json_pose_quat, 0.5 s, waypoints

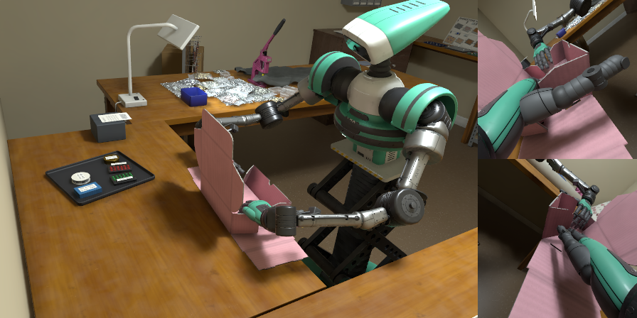R 511 -151 810, 2 28 -96, 5 96 28, 30, tips 56 104 74, 26 144 96, 3 154 101, -17 147 95, -40 120 88. L 542 121 818, -6 -36 -93, 7 93 -36, 62, tips 123 -19 41, 21 -95 126, 7 -98 125, -13 -97 122, -33 -90 109. Base. Camera 1093 914 1525, -45 -77 -46, -88 47 8
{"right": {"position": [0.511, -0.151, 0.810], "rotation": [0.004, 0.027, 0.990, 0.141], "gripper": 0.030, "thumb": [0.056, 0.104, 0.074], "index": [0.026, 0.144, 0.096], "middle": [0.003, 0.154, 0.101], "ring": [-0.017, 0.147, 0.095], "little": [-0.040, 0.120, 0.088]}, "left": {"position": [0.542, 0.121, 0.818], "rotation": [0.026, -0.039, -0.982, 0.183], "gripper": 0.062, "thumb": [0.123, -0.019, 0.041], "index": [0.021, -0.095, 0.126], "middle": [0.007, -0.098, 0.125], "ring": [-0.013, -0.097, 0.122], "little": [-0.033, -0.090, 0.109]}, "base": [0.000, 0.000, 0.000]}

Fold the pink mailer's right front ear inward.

{"right": {"position": [0.506, -0.129, 0.804], "rotation": [0.004, 0.026, 0.990, 0.141], "index": [0.026, 0.143, 0.097], "middle": [0.004, 0.153, 0.102], "ring": [-0.018, 0.145, 0.097], "little": [-0.040, 0.124, 0.084]}, "left": {"position": [0.540, 0.122, 0.803], "rotation": [0.043, -0.040, -0.984, 0.168], "gripper": 0.048, "thumb": [0.123, -0.019, 0.042], "index": [0.022, -0.093, 0.126], "middle": [0.008, -0.088, 0.126], "little": [-0.033, -0.091, 0.108]}}
